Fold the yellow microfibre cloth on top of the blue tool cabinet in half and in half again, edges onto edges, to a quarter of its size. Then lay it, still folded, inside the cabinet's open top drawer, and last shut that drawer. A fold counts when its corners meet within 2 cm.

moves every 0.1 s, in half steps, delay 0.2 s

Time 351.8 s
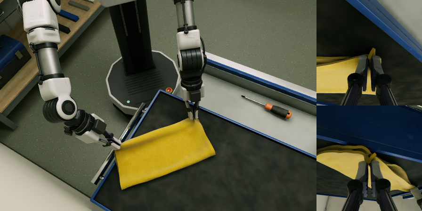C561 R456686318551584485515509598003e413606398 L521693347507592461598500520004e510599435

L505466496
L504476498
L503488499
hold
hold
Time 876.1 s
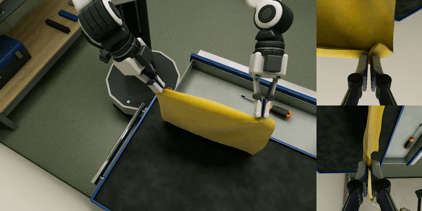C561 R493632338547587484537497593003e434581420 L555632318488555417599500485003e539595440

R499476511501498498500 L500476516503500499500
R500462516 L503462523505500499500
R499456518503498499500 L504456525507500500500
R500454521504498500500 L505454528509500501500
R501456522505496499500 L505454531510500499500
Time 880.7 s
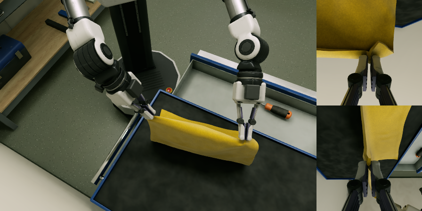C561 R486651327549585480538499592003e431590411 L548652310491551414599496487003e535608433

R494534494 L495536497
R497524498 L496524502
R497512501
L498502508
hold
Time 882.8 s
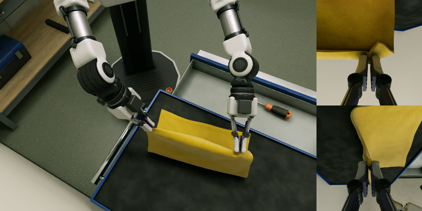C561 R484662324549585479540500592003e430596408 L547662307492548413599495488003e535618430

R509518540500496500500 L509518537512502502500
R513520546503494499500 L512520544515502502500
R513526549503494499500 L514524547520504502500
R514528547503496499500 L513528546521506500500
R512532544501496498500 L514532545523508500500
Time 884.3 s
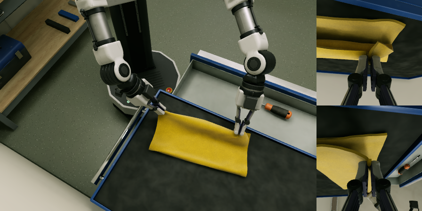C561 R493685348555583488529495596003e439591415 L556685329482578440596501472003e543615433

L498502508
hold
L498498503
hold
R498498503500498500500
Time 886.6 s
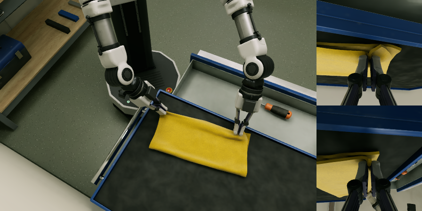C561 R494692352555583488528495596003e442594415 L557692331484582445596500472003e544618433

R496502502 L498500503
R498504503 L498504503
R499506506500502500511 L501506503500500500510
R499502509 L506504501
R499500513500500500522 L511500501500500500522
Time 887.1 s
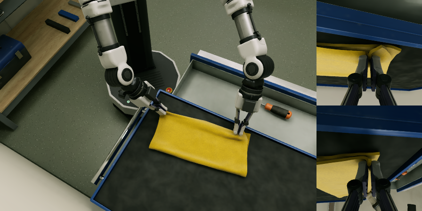C561 R494692352555583488528495596003e442595414 L557692332484582445596500472003e544618433

R502498517 L511496501
R502498517500500500513 L511496501498500499514
R502496517 L510496499
R502496513 L509498501500500500500
hold
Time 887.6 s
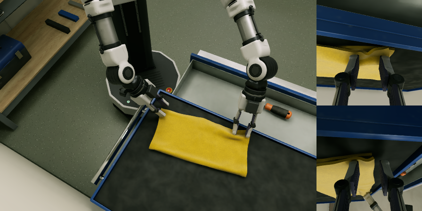C561 R494693355555583488529495596036e443594416 L560693331484582445596500472036e546621432

hold
hold
hold
hold
hold
R498484503500500500503 L497486505500500500503
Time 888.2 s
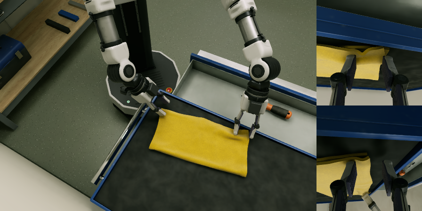C561 R495693356555583488529495596038e444593417 L562693330484582445596500472038e546624432

R496468502500500500507 L495472504500500500504
R488452500 L495460504498498499500
R476448498498500499507 L496458502496498500500
R464450491498502499500 L497462501495494501500
R455456486498504499507 L497470501492492502500
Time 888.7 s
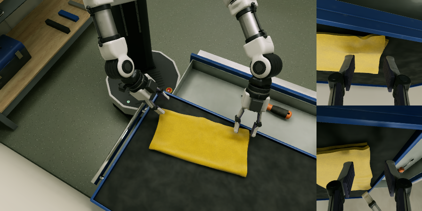C561 R494686356555583488529495596048e443590418 L562688330484582444596500473042e546620433

R452458484498506499500 L498474499492490502500
R452462487498504499503 L498476499492492502500
R462468490498502499500 L497480501493494500500
R473480494500502500500 L497484501496496500500
R488490498 L499492502497498501500
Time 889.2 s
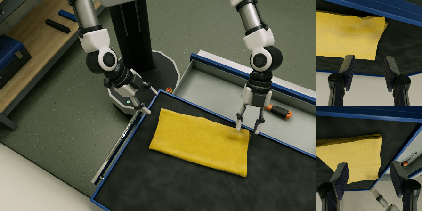C561 R483676352555582485532496595060e434582419 L562681329487578438598500479042e545613434

R496496500 L498496503
hold
hold
hold
L498504496497498501500
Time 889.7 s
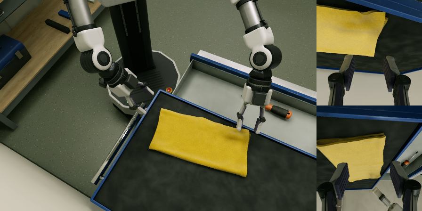C561 R481674351555582484533496594060e431580419 L562680329487577437598500480042e545612435

L496514486494494503496
L495524476491492508500
L494528471490490510495
L495530469487490511500
L494528471487490511500
L496522479489492507500
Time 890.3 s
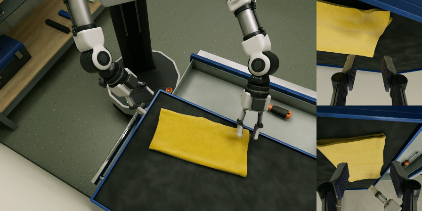C561 R481674351555582484533496594060e431580419 L561684324487573433599504485034e545619433

L495514488493494505500
L498506496
L499500502497498501500
R498498503 L499498506
hold
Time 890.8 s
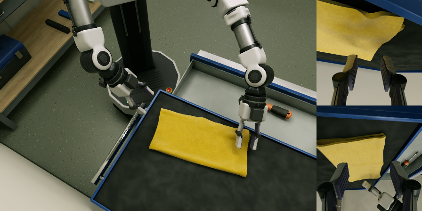C561 R481674351555582484533496594060e431580419 L560689318487567427599509490034e545631431

hold
L499504506498500499504
L500512507
hold
hold
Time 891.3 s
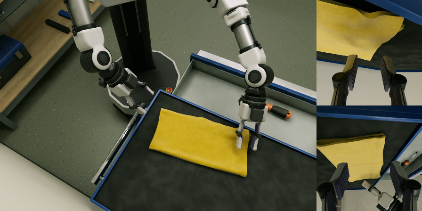C561 R481674351555582484533496594060e431580419 L561690318487567427599508491037e545631431

hold
hold
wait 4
L497498510
hold
hold
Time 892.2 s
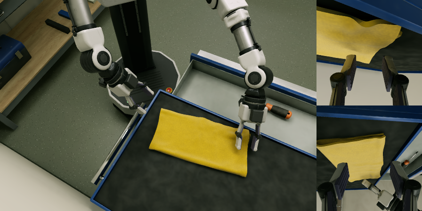C561 R481674351555582484533496594060e431580419 L561691318488567426599508491038e545632431

L498498508
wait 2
L496500507
L496504507
L496508507
L498510508
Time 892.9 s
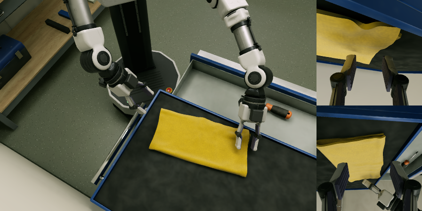C561 R481674351555582484533496594060e431580419 L561692318488567426599508491038e545632431

L498510508
L498510508
L498510508
L496510507
L496510507
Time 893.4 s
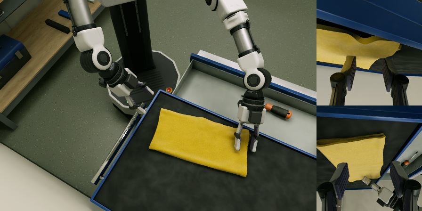C561 R481674351555582484533496594060e431580419 L561695318487567426599508491038e545634431

L496510507
L498498508
hold
hold
hold
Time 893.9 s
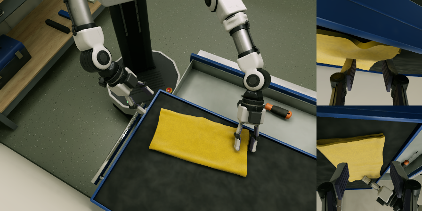C561 R481674351555582484533496594060e431580419 L561695318487566426599508491038e545636431

hold
hold
L493498508500500500492
L489498507500500500483
L486498508
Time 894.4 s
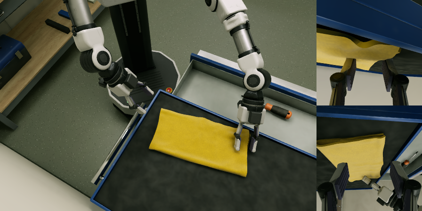C561 R481674351555582484533496594060e431580419 L561695318487566426599508491038e545635431

L486500508500500500490
L486500508500500500490
L486500508500500500493
L486498508500500500494
L489498507500500500495
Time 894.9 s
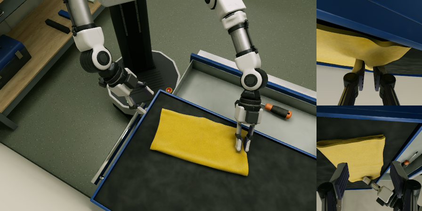C561 R481674351555582484533496594060e431580419 L558695318487566426599509491010e544632431

L492498507
hold
hold
hold
L493490508501502498500
L491480508
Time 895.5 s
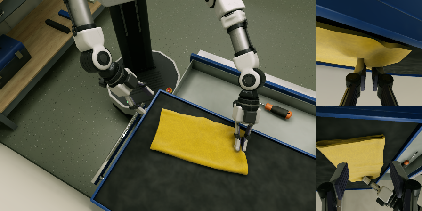C561 R481674351555582484533496594060e431580419 L557695319487566426599509491007e543631430

L489468507502504497500
L488462509502506497500
L488458509502506497500
L490460510502506497500
L491468508
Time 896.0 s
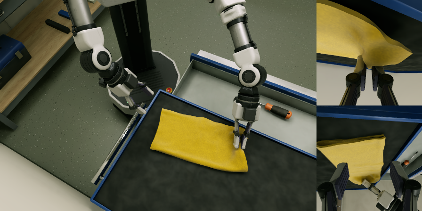C561 R481674351555582484533496594060e431580419 L555689319486567427599507488007e542626431

L493478508501504498500
L496488507
hold
hold
hold
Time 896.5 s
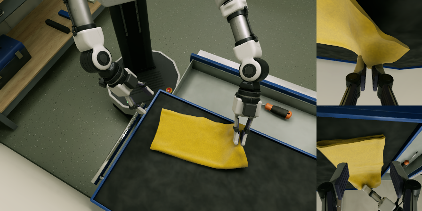C561 R481674351555582484533496594060e431580419 L554684320485569429599505485007e541621431

hold
hold
L498498503
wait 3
R493498505 L488488509499502497500
R484496507498502499500 L479476513498504496500
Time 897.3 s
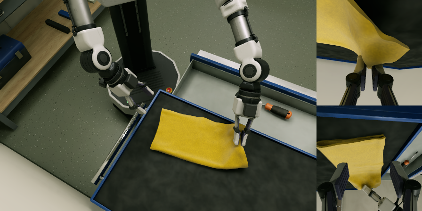C561 R481674351555582484533496594060e431580419 L554684319485568429599505485007e541621431

R474494508497502501500 L469462517499506495500
R468492512497502501500 L463458520499508495500
R468492512497502501500 L460454518499508495500
R468492512497504501500 L455456518499508495500
R469494510497504501500 L455460518502508497500
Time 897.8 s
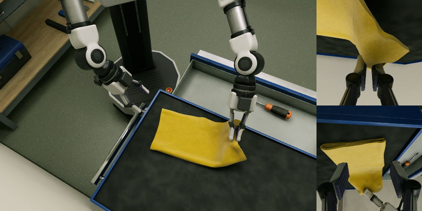C561 R476673352555582482534498594060e429578420 L548677322485568428598502481007e539612433

R466494511 L454464520501510498500
R468494512498502499500 L454466520503510499500
R469494510497502498500 L451468521503510499500
R472496509 L446474522504510500500
R474498508 L446478522505510503500
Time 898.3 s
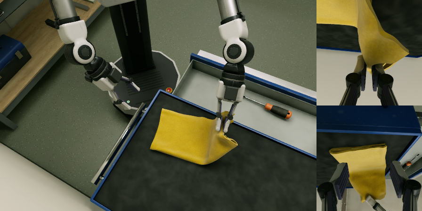C561 R468672354555581479536499593060e423574421 L537668325482569430597499474007e532601435

R480498507 L444484521505510503500
R484498507 L446490522505510503500
R488498505 L457492519503508502500
R491498504 L471494514503506502500
L486496508
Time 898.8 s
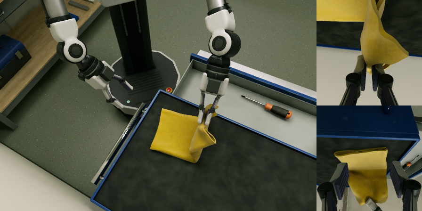C561 R463672355555581478537500593060e417572421 L524664330476571434594502467007e525594438

hold
L500498504
L500496504499502502500
hold
L500498504
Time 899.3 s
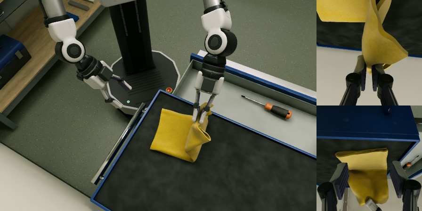C561 R462672355555581478537500593060e416571421 L521664331474572435594503466007e523593438

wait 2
L501498503
R502498504 L502498501
hold
L502500504
hold
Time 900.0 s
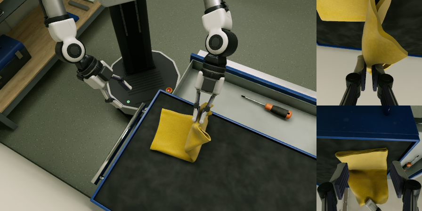C561 R462672355555581478537500593060e416571421 L521663330473572435594503465007e523593438

hold
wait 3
L489502507502502501500
L475506511503504502500
L462510515505506503500
L455512518507508504500
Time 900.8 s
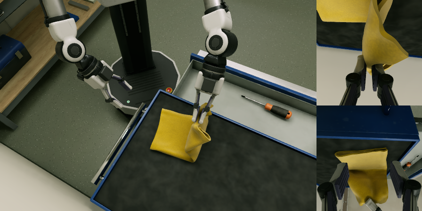C561 R462672355555581478537500593060e416571421 L521664331473572436593504465007e523593438

L452516519507508504500
L454522520509508505500
L458528517509508505500
L463532516509506505500
L466536515509506505500
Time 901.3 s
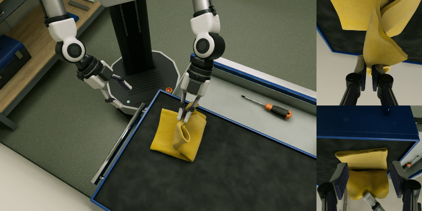C561 R462672355555581478537500593060e416571421 L509669334467575442591509460007e518594437

L466538515509506505500
L469540514507506504500
L471540514507504504500
L480532511505504503500
L486520508502502504500
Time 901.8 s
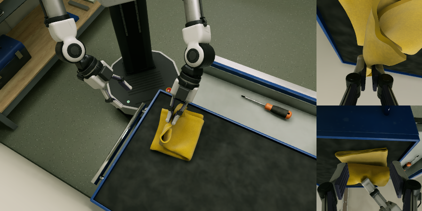C561 R462672355555581478537500593060e416571421 L501678337462577449589515457007e514598435

L494508506501502503500
hold
hold
hold
L501498503
L498502503
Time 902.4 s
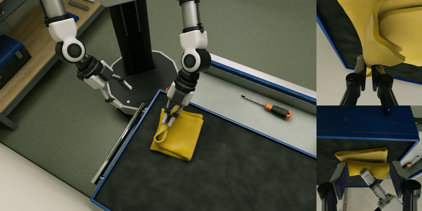C561 R462672355555581478537500593060e416571421 L499682337460578451588517456007e513601434

L494508506
L491512508498502499500
L486516508499502497500
L485520510499504497500
L483524509501504498500
L486522508501504498500
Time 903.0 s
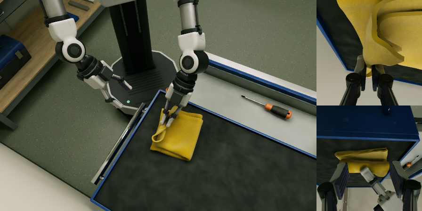C561 R462672355555581478537500593060e416571421 L497685338461578451588516455007e512602433

L492516507
L496508507500502500500
hold
hold
hold
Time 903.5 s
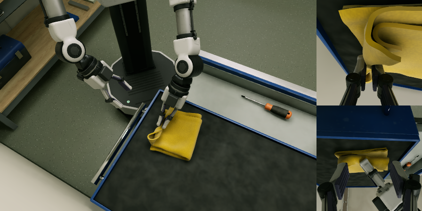C561 R462672355555581478537500593060e416571421 L494690339461579453587515453007e510605432

L497498505500500500510
L492498507500500500521
L487498511
L486496513500500500510
L487496511
L490496510
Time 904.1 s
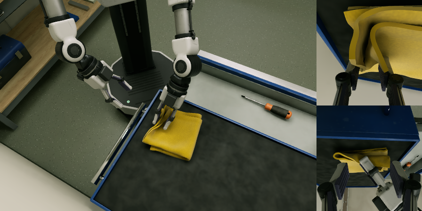C561 R462672355555581478537500593060e416571421 L492690340461579453587515453028e509604433

hold
L499498506
hold
hold
hold
L500484504500500500503
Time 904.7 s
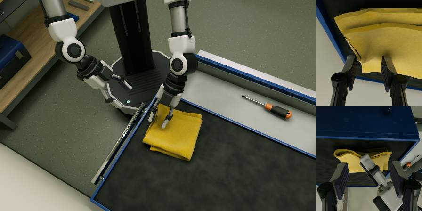C561 R462672355555581478537500593060e416571421 L490690341461579453587515453036e507603433

L504470505500500500506
L515458511501502498500
L531460518503504495506
L545466526503504490500
L553476528505504487506
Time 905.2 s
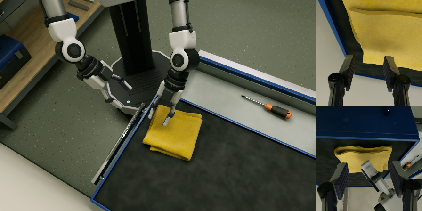C561 R462672355555581478537500593060e416571421 L492684342461580453587515453045e507600435

L555482529505506487500
L555484529505506487505
L557486530505506487500
L555484529507504488500
L544488523506504490500
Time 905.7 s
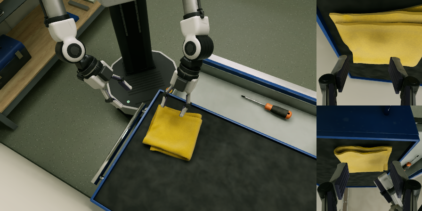C561 R462672355555581478537500593060e416571421 L505679348468585458586508449058e512592438

L530492517505502491500
L515496511
hold
hold
hold
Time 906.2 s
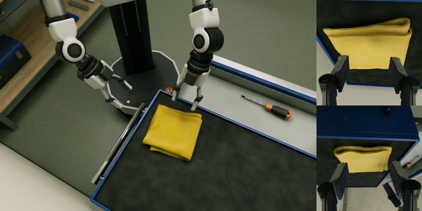C561 R462672355555581478537500593060e416571421 L513677352472588462585504448058e516588440

R515504502500500500496
R532512500500498500489
R550518497499496502500
R559522497501494503492
R564524497
R563526499500496500495
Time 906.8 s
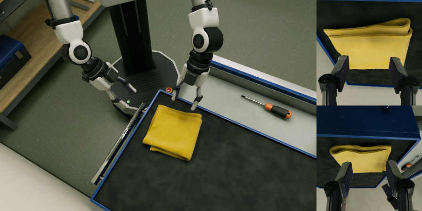C561 R467674355555581479535500593049e422574421 L513677352473588462585504448058e516588440

R557526498500494500500
R548524500500494500497
R541526501500496500500
R537526500500498500496
R534526501499498502500
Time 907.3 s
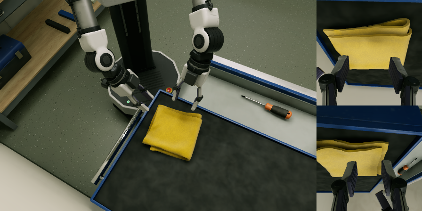C561 R482680354554582482531500595035e435582419 L513677352473588462585504448058e516588440

R533526503499496502500
R528520504
R518512501
R508506502
hold
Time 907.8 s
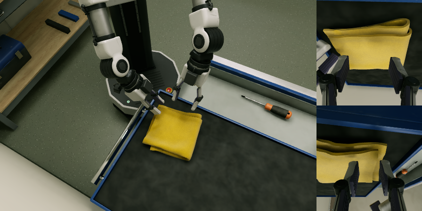C561 R491687353553583484528500596031e441589418 L513677352473588462585504448058e516588440

hold
hold
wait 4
R498500503
R497504501
R497510501
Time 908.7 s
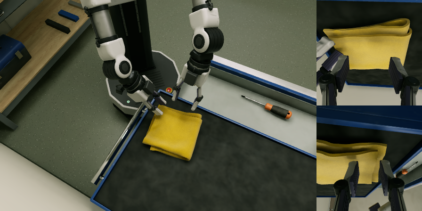C561 R492688353554583484529500596031e442590418 L513677352473588462585504448058e516588440

R499512502
R499512502
R500510504
R498510503500500500497
R498510503
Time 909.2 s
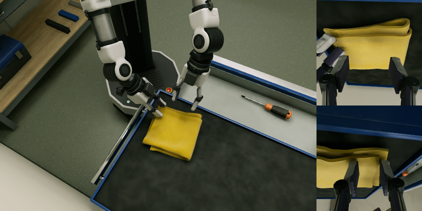C561 R492691353554583484529500596031e442591417 L513677352473588462585504448058e516588440

R499510502
R501510503
hold
hold
R498498503
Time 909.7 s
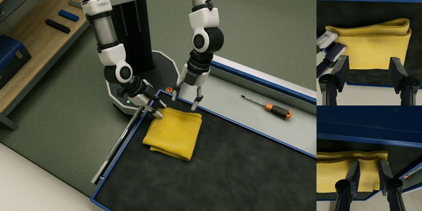C561 R492693353554583484529500596028e442593416 L513677352473588462585504448058e516588440

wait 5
R498498503
R499496502500500500490
R498496499500500500490
R498496496500500500490
R497498494500500500491
R495498493500500500491
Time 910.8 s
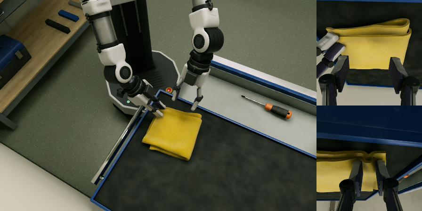C561 R492693353554583484529500596018e442593416 L513677352473588462585504448058e516588440

R495498493500500500491
R497496494
R498498496500500500492
R499498502
hold
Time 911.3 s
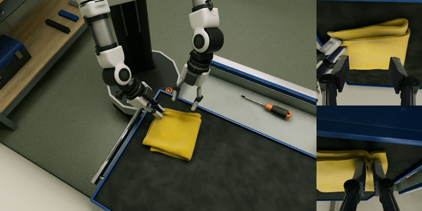C561 R491693350553583484528500596009e441594414 L513677352473588462585504448058e516588440

hold
hold
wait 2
R499490502498500499500
R499482502
R498484503
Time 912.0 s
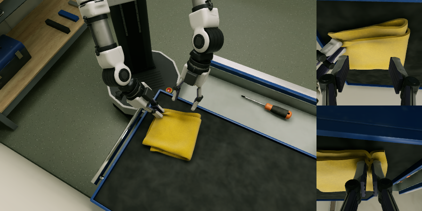C561 R491693350554583484528500596007e441594414 L513677352473588462585504448058e516588440

hold
hold
hold
R501506503
R500512504500500500507
R500512507
